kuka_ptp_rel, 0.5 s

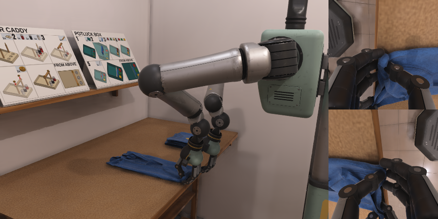R joints 74 14 -115 117 -70 -44 13, 366 -29 825, 29 6 -96, -96 3 -29, 0, tips 0 -6 142, 23 3 144, 0 12 147, -23 4 144. L joints 79 26 -120 119 -59 -39 -2, 388 93 822, 25 -6 -97, 97 1 25, 3, tips 0 8 142, 23 -7 145, 0 -13 147, -23 -7 145. Torso joints 808. Base. Camera -48 1139 1363, 45 -87 -22, -88 -47 4

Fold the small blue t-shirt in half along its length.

R: PTP_REL {A1 -0.12, A2 -0.07, A3 -0.10, A4 0.28, A5 -0.24, A6 -0.25, A7 0.47}
R: GRIP(0.0)
L: PTP_REL {A1 -0.18, A2 0.06, A3 -0.18, A4 1.00, A5 -0.48, A6 -0.76, A7 0.96}
L: GRIP(0.0)
